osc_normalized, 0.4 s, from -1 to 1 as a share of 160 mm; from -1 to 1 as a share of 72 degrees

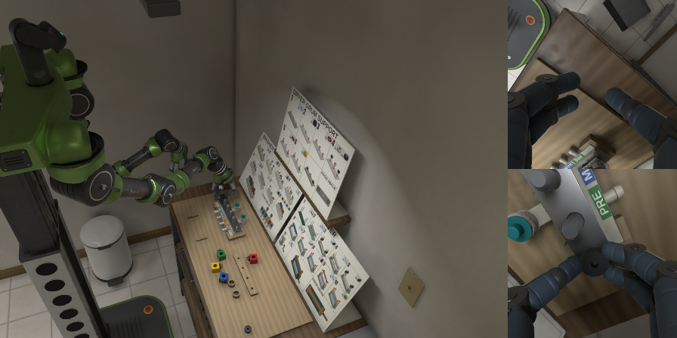R 588 160 79, -3 2 -100, -92 39 3, 16, tips 0 -17 145, 12 17 146, -12 16 146. L 438 317 135, 0 0 -100, 82 57 0, 23, tips 0 21 145, 12 -19 147, -12 -20 146. Base. Camera 172 -1090 1353, 31 70 -65, 92 -38 4

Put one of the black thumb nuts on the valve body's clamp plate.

[-0.004, 0.001, -0.012, 0.000, 0.000, 0.000, 0.71, 0.000, -0.073, 0.022, 0.000, 0.062, 0.017, 0.000, 0.070, 0.023, 0.000, 0.000, 0.000, 0.000, 0.000, 0.000, 0.63, 0.000, 0.000, 0.000, 0.000, 0.000, 0.000, 0.000, 0.000, 0.000, 0.000, 0.000, 0.000]
